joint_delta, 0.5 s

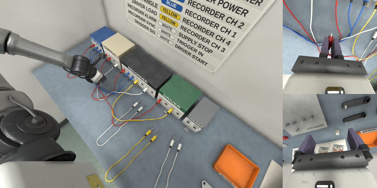R joints 8 84 -23 122 76 -81 35, 356 -446 957, 0 0 -100, 0 100 0, 94. L joints 32 105 -74 129 -131 35 55, 299 506 925, 37 4 -93, 9 -100 -1, 12. Torso joints 380. Base. Head 50 62. Camera 202 49 1511, 30 36 -88, 77 -64 0

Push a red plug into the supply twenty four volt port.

L467506512415591430390488 B500500500
